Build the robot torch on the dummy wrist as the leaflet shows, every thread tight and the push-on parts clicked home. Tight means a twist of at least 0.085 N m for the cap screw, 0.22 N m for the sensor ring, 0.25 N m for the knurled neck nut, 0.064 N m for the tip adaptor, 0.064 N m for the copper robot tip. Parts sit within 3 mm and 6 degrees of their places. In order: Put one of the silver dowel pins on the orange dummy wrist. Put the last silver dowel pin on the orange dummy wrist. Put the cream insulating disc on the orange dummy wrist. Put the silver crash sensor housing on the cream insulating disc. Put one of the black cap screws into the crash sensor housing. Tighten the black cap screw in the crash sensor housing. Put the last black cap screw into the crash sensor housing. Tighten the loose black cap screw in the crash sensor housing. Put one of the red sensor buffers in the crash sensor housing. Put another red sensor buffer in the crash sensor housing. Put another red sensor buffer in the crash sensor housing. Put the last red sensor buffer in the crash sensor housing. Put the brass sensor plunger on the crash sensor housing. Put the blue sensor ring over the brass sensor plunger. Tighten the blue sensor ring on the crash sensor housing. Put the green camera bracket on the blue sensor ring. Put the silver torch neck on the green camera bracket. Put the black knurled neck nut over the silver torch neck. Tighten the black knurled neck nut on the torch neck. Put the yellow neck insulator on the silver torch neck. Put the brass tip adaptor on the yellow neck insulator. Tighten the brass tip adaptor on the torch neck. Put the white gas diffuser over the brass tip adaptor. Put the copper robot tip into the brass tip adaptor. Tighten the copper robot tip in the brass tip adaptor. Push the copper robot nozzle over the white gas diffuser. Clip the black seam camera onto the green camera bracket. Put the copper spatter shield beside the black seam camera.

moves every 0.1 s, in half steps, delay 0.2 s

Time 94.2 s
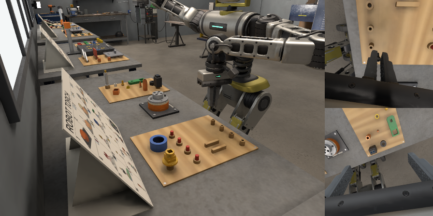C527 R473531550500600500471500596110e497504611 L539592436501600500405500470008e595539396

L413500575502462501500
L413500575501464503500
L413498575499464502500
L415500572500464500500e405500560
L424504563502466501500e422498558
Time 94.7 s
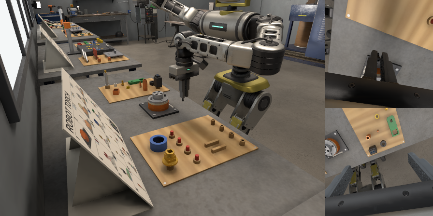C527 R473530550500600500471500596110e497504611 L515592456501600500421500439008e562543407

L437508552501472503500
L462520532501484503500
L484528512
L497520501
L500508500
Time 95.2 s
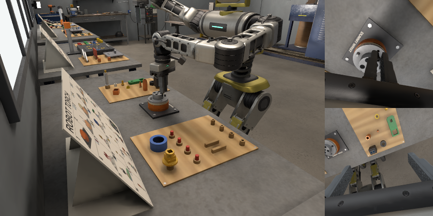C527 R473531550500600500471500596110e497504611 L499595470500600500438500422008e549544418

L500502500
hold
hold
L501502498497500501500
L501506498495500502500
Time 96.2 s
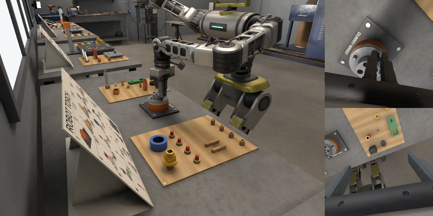C527 R473531550500600500471500596110e497504611 L499599470499600497438497422008e549546419

L500512500
L500512500
L500512500
L500508500
hold
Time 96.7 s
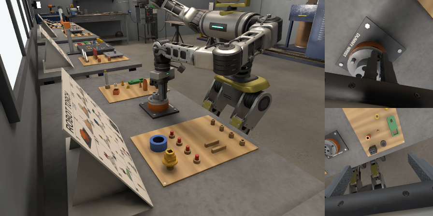C527 R473531550500600500471500596110e497504611 L499602470499600497438497422008e549547419

hold
L497502496503538499500
L495502497505574496500
L495502497502586496500
L495502497500588500500
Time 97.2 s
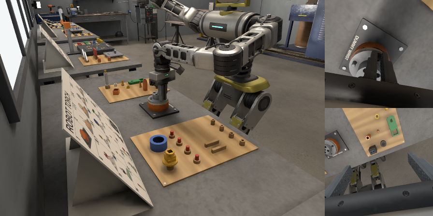C527 R473530550500600500471500596110e497504611 L498602469500600500419500442008e549547418

L495502497500590500500e498488499
L494502499500584500500
L496502500500552500500
L498502499500510500510
L503500499500456500506
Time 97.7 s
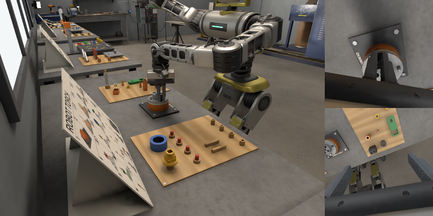C527 R473530550500600500471500596110e497504611 L497602469500600500401500511008e548545419

L505500498500412500500
L506498501500394500500e504504497
L505498503500392500500
L506500506500392500500
L506500506500400500500
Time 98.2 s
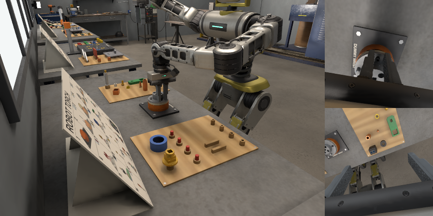C527 R473530550500600500471500596110e497504611 L498602469500600500419500441014e549547418

L504500502500438500500
L500500500500486500486
L496500498500544500500
L494500494500592500500e496482498
L494500494500612500500
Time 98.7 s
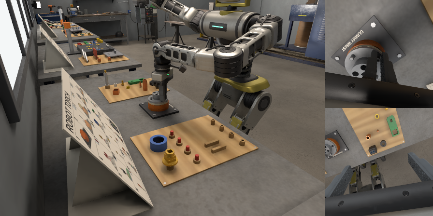C527 R473530550500600500471500596110e497504611 L499602470500600500443500418009e550548418

L493500496500616500500
L492500498499616502500
L492500498499608502500
L496500500500566500500
L498500499500516500510
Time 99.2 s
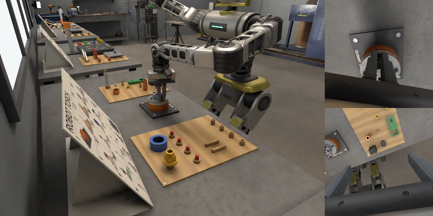C527 R473530550500600500471500596110e497504611 L497602469500600500400500509009e549545419

L503500499500456500505
L506500501500408500500e505502496
L508502502500388500500
L508500502500384500500
L507500504501384498500
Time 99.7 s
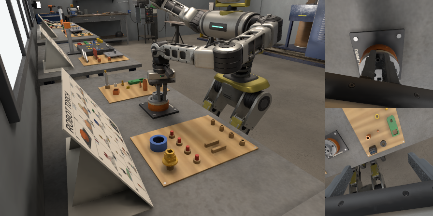C527 R473530550500600500471500596110e497504611 L498602469500600500407500463014e549546418

L504500505500394500500
L503500504500434500500
L499500502500484500486
L498500499500544500500e499488497
L496500495500592500500
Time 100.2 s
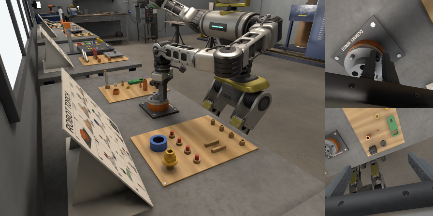C527 R473530550500600500471500596110e497504611 L499602470500600500454500411012e550549419

L494500494500612500500
L493500496499614502500
L492500498499616502500
L492500498500608500500
L496500500500566500500e494488503
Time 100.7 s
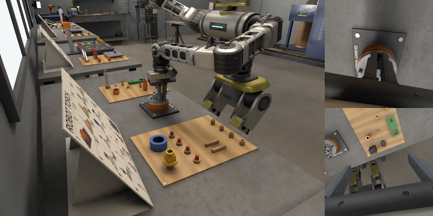C527 R473531550500600500471500596110e497504611 L498602469500600500401500490009e549546418

L498500499499516502510
L503500499499456502505
L505500498500408500500
L506500501500388500500
L506500501500384500500
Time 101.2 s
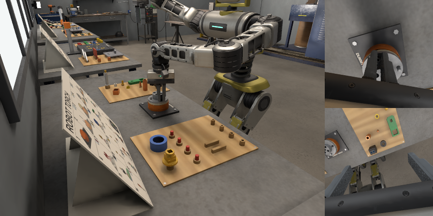C527 R473531550500600500471500596110e497504611 L498602469500600500401500484009e549546418

L505500503500384500500e503506499
L504500505501392498500
L504500505501434498500
L502502501500486500486
L496500498500546500500
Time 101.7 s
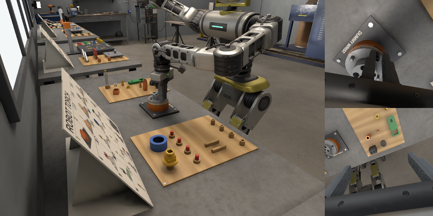C527 R473530550500600500471500596110e497504611 L499602470500600500455500411014e550548418

L494500494500592500500
L494500494499610502500
L493502496499616502500e496484500
L492502498499616502500e496482500
L492502498500606500500
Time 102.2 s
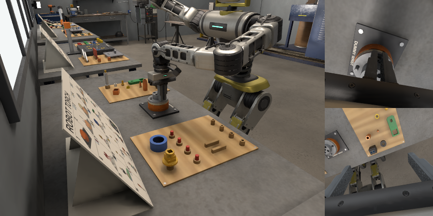C527 R473531550500600500471500596110e497504611 L498602469500600500405500468008e549546418

L496502500500566500500
L498502499499516502510
L503502499500456500506
L506502501500408500500
L506500501500388500500
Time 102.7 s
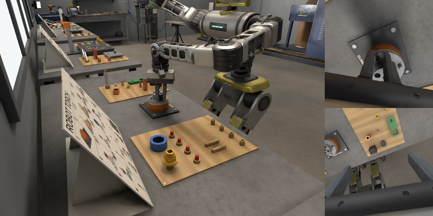C527 R473531550500600500471500596110e497504611 L497603469500600500400500504014e549545418

L508500502500384500500e503508499
L506500506500384500500e503506499
L504500505501394498500e502508501
L503500504501434498500
L502500501500484500487
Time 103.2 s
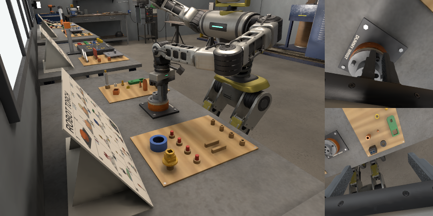C527 R473530550500600500471500596110e497504611 L499602470500600500447500415014e549548418

L498500499500544500500
L496500495500592500500
L494500494500612500500
L493500496499616502500
L492500498499616502500
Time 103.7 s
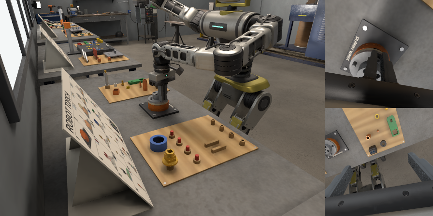C527 R473531550500600500471500596110e497504611 L498603469501600500414500448009e549547418

L492500498500606500500e495484502
L496500500500566500500
L498500499499524502500
hold
hold
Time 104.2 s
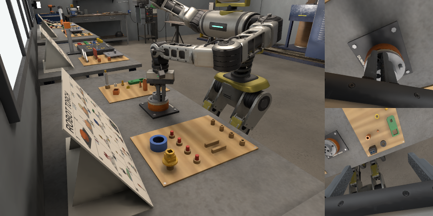C527 R473531550500600500471500596110e497504611 L497603469500600500402500519009e548544419

L503500499500452500510
L507500499500402500506
L506500501500386500500
L507500504500386500500e503508499
L506500506500384500500e499504502
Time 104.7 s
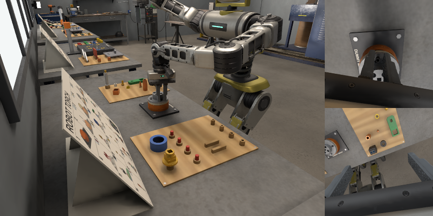C527 R473530550500600500471500596110e497504611 L498603469500600500407500463015e549547418

L504500505501392498500
L503500504501434498500
L502500501500484500486
L499500497500544500500
L496500495500592500500
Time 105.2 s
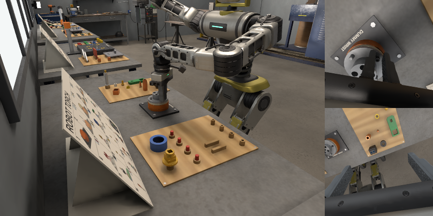C527 R473530550500600500471500596110e497504611 L499603470500600500454500411009e549548419

L494500494500612500500
L493500496499616502500
L493500496499616502500e495484502
L492500498500606500500e495484502
L496500500500566500500
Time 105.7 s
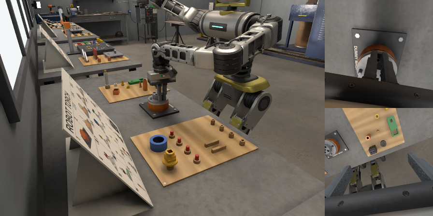C527 R473530550500600500471500596110e497504611 L497603469500600500401500490009e549545418

L498500499499516502510
L503500499500456500505
L507500499500408500500
L508500502500388500500
L507500504500386500500e503508499
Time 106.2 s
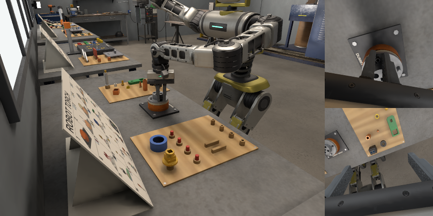C527 R473531550500600500471500596110e497504611 L498602469500600500401500484014e549546418

L504500505500384500500e503506499
L504500505500392500500
L503500504501434498500
L502500501501484498486
L499500497500544500500
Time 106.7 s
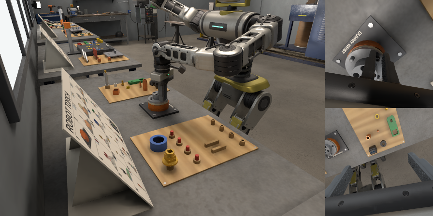C527 R473530550500600500471500596110e497504611 L499603470501600500454500411014e549548419

L497500494499592502500
L494500494499612502500
L493500496500616500500e496482500
L492500498500616500500
L492500498499606502500
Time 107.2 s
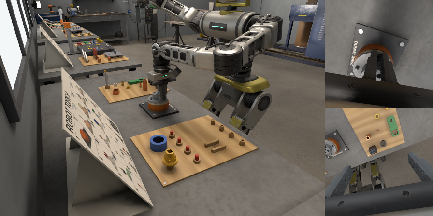C527 R473530550500600500471500596110e497504611 L498603469501600500405501468009e549546418

L496500500499566502500
L498500499499516502510
L503500499500456500505
L507500499500408500500
L508500502500388500500e504506497
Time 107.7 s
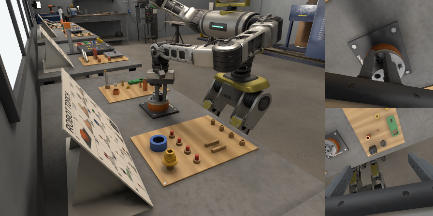C527 R473531550500600500471500596110e497504611 L497602469500600500400500504013e549545419

L507500504500386500500e504506497
L504500505500386500500e503508499
L504500505500392500500
L503500504500432500500
L502502501501484498486
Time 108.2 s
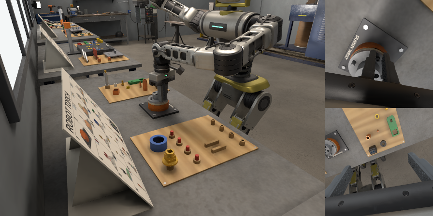C527 R473530550500600500471500596110e497504611 L499602470500600500447500415014e549548418

L499500497500546500500
L496500495500592500500
L494500494500612500500
L493500496499614502500
L492500498499616502500e496482500
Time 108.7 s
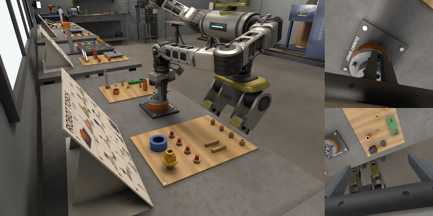C527 R473530550500600500471500596110e497504611 L498603469501600500414500449009e549547418

L492500498500608500500
L496500500500566500500
L498500499500516500510
L503500499500456500505
L507500499500408500500
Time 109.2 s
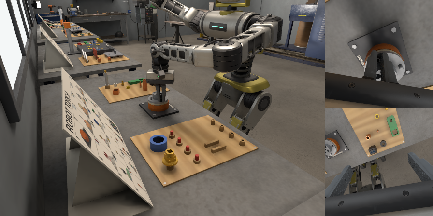C527 R473531550500600500471500596110e497504611 L497603469500600500402500517011e548545419

L508500502500388500500
L507500504500384500500e503506499
L504500505500384500500
L504500505500394500500
L503500504501434498500
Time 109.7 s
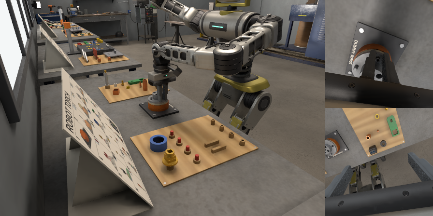C527 R473530550500600500471500596110e497504611 L499603469500600500432500427014e549547418

L502500501500484500486
L499500497500544500500
L497500494500592500500
L494500494500612500500
L494500494497614501500e496484500
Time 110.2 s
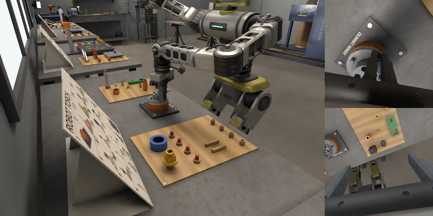C527 R473531550500600500471500596110e497504611 L499603470500600500427500431008e549548418

L493500496499616502500e496484500
L492500498500608500500e495486502
L496500498499566502500
L498500499499514502510
L503500499498456499506
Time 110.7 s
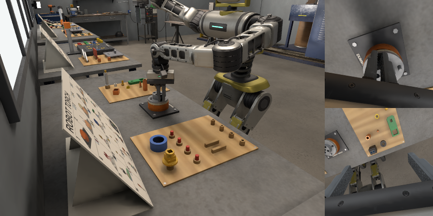C527 R473531550500600500471500596110e497504611 L497603469500600500402500518008e548544418

L506502501501408498500
L506500501500388500500
L506500501500386500500e503508499
L506500506500386500500
L506500506500392500500
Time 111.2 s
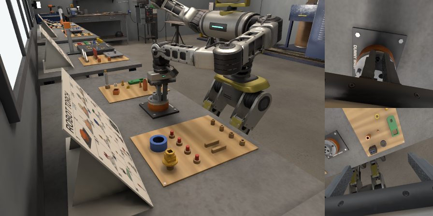C527 R473530550500600500471500596110e497504611 L498603469500600500417500444014e549547418

L503500504500432500500
L500500500500484500486
L498500499500546500500
L496500495500592500500
L494500494500612500500e496482500
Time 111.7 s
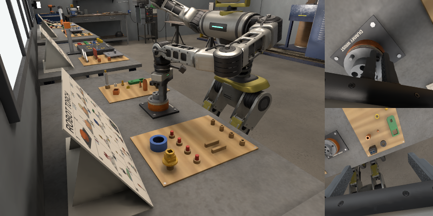C527 R473530550500600500471500596110e497504611 L499603470500600500443500418009e549548418

L493500496500614500500e496480500
L492500498500616500500
L492500498500608500500
L496500500499566502500
L498500499499524502500
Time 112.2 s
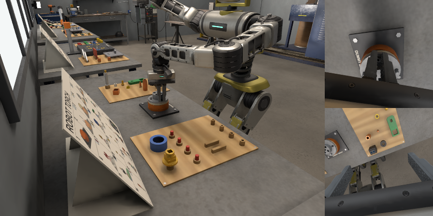C527 R473531550500600500471500596110e497504611 L497603469500600500400500509008e548545419

hold
hold
L503500499500450500510
L505500498500402500506
L506500501500386500500e504506497
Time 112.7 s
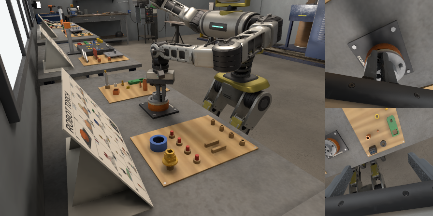C527 R473531550500600500471500596110e497504611 L497603469500600500400500505017e549545418

L507500504501386498500
L506500506501384498500
L506500506500392500500
L504500505500434500500
L502500501500484500486
